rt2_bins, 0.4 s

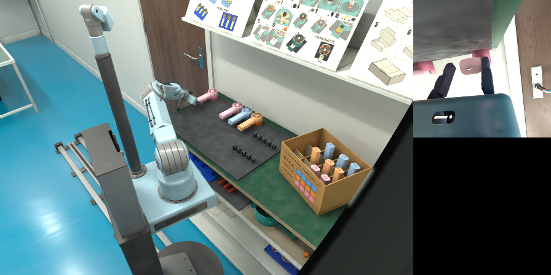R 450 662 50, 75 16 -65, -21 98 0, 52. Base. Camera -178 -881 1085, 32 71 -63, 89 -46 -7

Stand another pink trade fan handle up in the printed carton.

0 128 128 128 128 128 128 212 128 128 128
